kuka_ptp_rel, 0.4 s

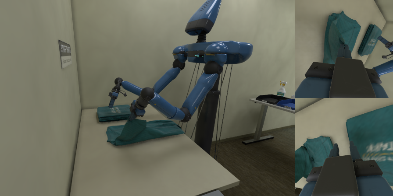R joints 7 37 80 15 -96 0, 707 -231 145, 38 22 -90, 0 -97 -24, 36. L joints 8 30 97 37 -111 22, 621 165 191, 25 -53 -81, 11 -81 57, 2. Torso joints 616. Base. Camera 839 1029 571, -33 -90 -27, -94 34 3

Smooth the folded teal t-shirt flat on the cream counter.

R: PTP_REL {A1 -0.06, A2 0.00, A3 0.04, A4 -0.05, A5 -0.02, A6 0.05}
L: PTP_REL {A1 -4.25, A2 -0.79, A3 -0.92, A4 -3.41, A5 1.45, A6 2.40}
L: GRIP(0.0)
